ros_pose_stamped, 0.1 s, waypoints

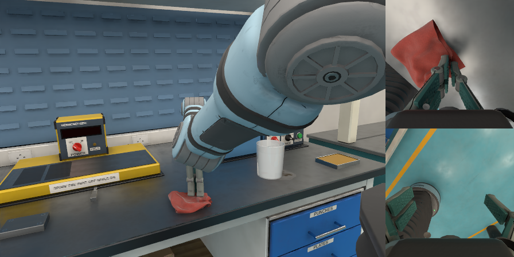R 520 -388 141, 0 0 -100, 0 -100 0, 120. L 433 477 20, -5 0 -100, 98 18 -5, 3. Camera -171 233 339, 90 37 -21, 37 -93 -4
right_pose: {position: {x: 0.5204, y: -0.3877, z: 0.1408}, orientation: {x: -1.000, y: 0.000, z: 0.000, w: 0.000}}
right_gripper: {position: 0.1200}
left_pose: {position: {x: 0.4326, y: 0.4773, z: 0.0205}, orientation: {x: -0.642, y: -0.766, z: 0.018, w: 0.019}}
left_gripper: {position: 0.0033}

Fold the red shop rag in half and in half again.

right_pose: {position: {x: 0.5213, y: -0.3870, z: 0.1400}, orientation: {x: -1.000, y: 0.000, z: 0.000, w: 0.000}}
left_pose: {position: {x: 0.4315, y: 0.4749, z: 0.0225}, orientation: {x: -0.655, y: -0.755, z: 0.022, w: 0.019}}
left_gripper: {position: 0.0049}
